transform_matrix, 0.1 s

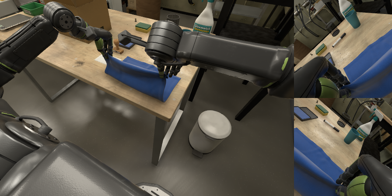R 452 183 1009, 8 6 -100, 99 14 9, 0, tips 16 37 125, 21 53 126, 4 51 126, -13 47 122, -27 49 109. L 468 449 988, 10 -1 -99, -98 14 -10, 1, tips 16 -35 125, 22 -52 126, 4 -51 127, -13 -47 122, -28 -49 109. Camera 88 42 1343, 55 31 -78, 50 -87 0
right matrix: -0.141 0.987 0.083 0.452 0.989 0.136 0.056 0.183 0.044 0.090 -0.995 1.009; gripper: 0.000; thumb: 0.016 0.037 0.125; index: 0.021 0.053 0.126; middle: 0.004 0.051 0.126; ring: -0.013 0.047 0.122; little: -0.027 0.049 0.109
left matrix: -0.141 -0.985 0.102 0.468 -0.990 0.140 -0.014 0.449 0.000 -0.103 -0.995 0.988; gripper: 0.001; thumb: 0.016 -0.035 0.125; index: 0.022 -0.052 0.126; middle: 0.004 -0.051 0.127; ring: -0.013 -0.047 0.122; little: -0.028 -0.049 0.109

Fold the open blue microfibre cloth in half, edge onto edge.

right matrix: -0.145 0.985 0.097 0.434 0.989 0.140 0.054 0.184 0.040 0.103 -0.994 1.010; thumb: 0.017 0.058 0.118; index: 0.020 0.040 0.121; middle: 0.005 0.046 0.124
left matrix: -0.147 -0.982 0.117 0.452 -0.989 0.146 -0.018 0.449 0.000 -0.118 -0.993 0.988; gripper: 0.000; thumb: 0.017 -0.056 0.118; index: 0.020 -0.041 0.122; middle: 0.005 -0.044 0.123
